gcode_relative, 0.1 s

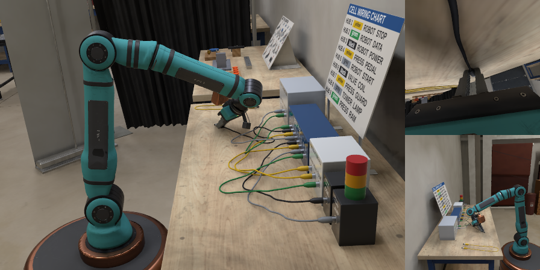R 511 232 17, -56 45 -69, -63 -78 0, 13. Base. Camera 674 -1350 608, -14 92 -37, 99 12 -8

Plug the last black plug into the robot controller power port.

G91 G1 X-4.0 Y4.0 Z5.8 A0.0 B0.1 C-0.2 S0.3
